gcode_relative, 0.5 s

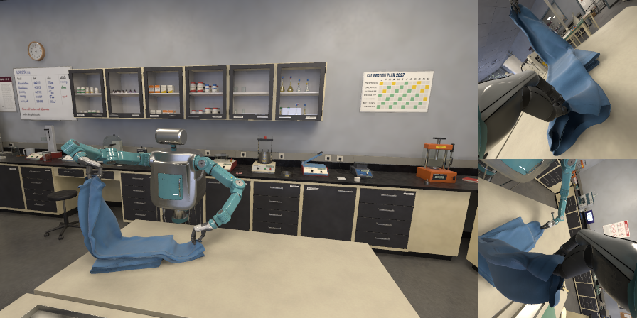R 613 -150 439, 36 24 -90, -49 87 4, 1, tips 15 36 125, 22 52 126, 5 53 127. L 430 336 65, 17 -29 -94, -46 82 -34, 0, tips 15 -36 124, 22 -50 125, 7 -49 126. Base. Camera 1535 862 778, -96 -23 -18, -24 97 1

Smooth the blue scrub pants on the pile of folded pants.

T1 G91 G1 X0.0 Y0.0 Z0.0 A0.0 B0.0 C0.0 S0.0
T2 G91 G1 X0.5 Y-0.7 Z6.8
